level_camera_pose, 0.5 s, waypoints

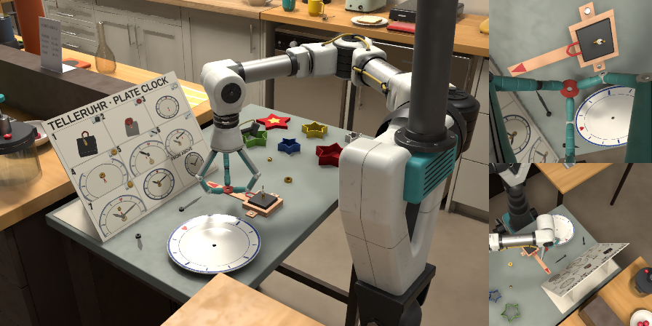R -47 696 1063, 0 100 0, 8 0 -100, 26, tips 0 -19 166, 17 9 167, -18 9 167. Camera 728, 0 49 87, 100 1 0
R488674516500600500508500400026t500500500i500500500m500500500

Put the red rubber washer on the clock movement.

R501666516500600500565499424011t500501499i495498498m505498498
